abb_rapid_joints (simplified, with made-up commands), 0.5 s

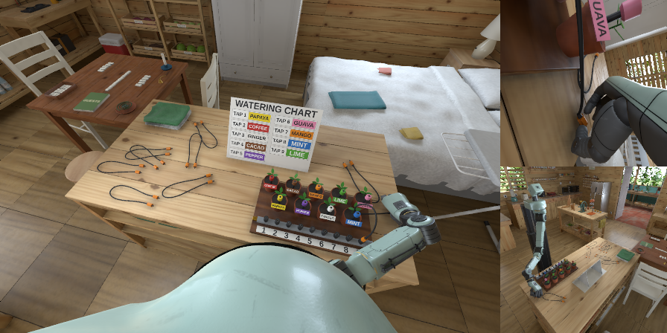R joints 50 29 65 36 -58 -95, 612 -486 825, 26 -48 -84, 91 42 4, 14, tips 22 33 129, 23 80 130, 8 53 89, -13 48 79. Torso joints 655. Base. Camera 102 18 1628, 59 15 -79, 25 -97 0
MoveAbsJ [50.2,29.1,65.4,35.8,-57.7,-95.0], v10, fine, tool0;
g_MoveTo 14.5;
Set_thumb [21.9,32.6,128.5];
Set_index [23.1,79.7,130.3];
Set_middle [7.9,52.6,89.4];
Set_ring [-13.3,48.3,79.5];
Set_torso [655.0];
Set_base [0.0,0.0,0.0];

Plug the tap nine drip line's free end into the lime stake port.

MoveAbsJ [50.3,28.7,65.9,35.8,-57.8,-94.9], v10, fine, tool0;
g_MoveTo 14.9;
Set_thumb [22.0,32.0,129.2];
Set_index [22.5,79.7,130.2];
Set_middle [7.9,52.9,89.3];
Set_ring [-13.3,48.3,79.6];
